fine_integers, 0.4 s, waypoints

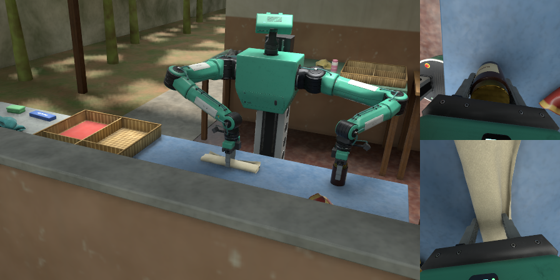R 549 -20 18, 0 0 -100, -100 1 0, 51. L 493 469 48, 0 0 -100, 100 0 0, 64. Base. Camera 2157 549 903, -84 -35 -41, -40 92 2
54943,-2026,1827,22046,-22376,-3,5104,49328,46852,4797,-22196,-22206,26,6355,0,0,0

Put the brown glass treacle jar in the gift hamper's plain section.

54860,-2045,5554,22208,-22307,17,4894,49464,46421,8606,-22267,-22198,-115,5550,38,-72,-6
